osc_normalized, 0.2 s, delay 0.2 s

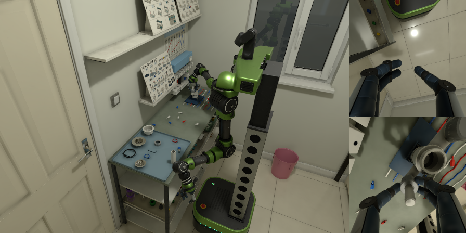R 588 -590 924, 0 0 -100, -76 -65 0, 26, tips 0 -21 144, 12 22 146, -12 23 146. L 160 477 765, 0 0 -100, -94 35 0, 26, tips 0 22 146, 12 -21 146, -12 -21 146. Base. Camera -169 1314 1980, 37 -74 -56, -89 -45 0

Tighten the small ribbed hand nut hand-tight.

[0.000, -0.002, 0.003, 0.003, 0.002, -0.108, 0.83, 0.000, 0.000, 0.000, 0.000, 0.000, 0.000, 0.000, 0.000, 0.000, 0.000, 0.000, 0.000, 0.000, 0.000, 0.000, 0.59, 0.000, 0.000, 0.000, 0.000, 0.000, 0.000, 0.000, 0.000, 0.000, 0.000, 0.000, 0.000]
